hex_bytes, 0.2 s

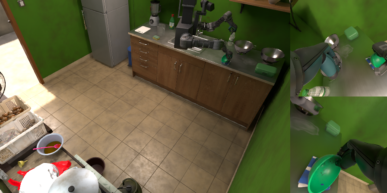R 998 1275 2001, 15 97 -17, 73 -23 -65, 0, tips 15 40 123, 22 54 123, 5 51 125, -10 43 56. L 1033 1047 2208, 1 100 1, -90 0 44, 0, tips 21 -44 80, 18 -45 124, 7 -43 74, -10 -40 66. Base. Camera 1575, 0 69 73, 100 0 0

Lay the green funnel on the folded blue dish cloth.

800800800800800800FFF80072B85380784A821818899850800800800800800800800800800FFF800800800800800800800800800800800800800800800
